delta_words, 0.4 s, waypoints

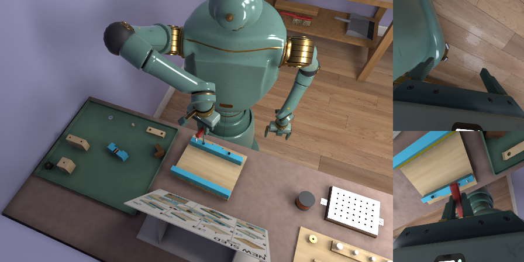R -1 897 567, 0 100 0, -78 0 62, 15. L 422 1455 866, 0 100 0, 99 0 -17, 110. Base. Camera 1871, -3 85 53, 100 3 0

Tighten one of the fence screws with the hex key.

R right 0 cw 4 close 15 L right 0 B500500500
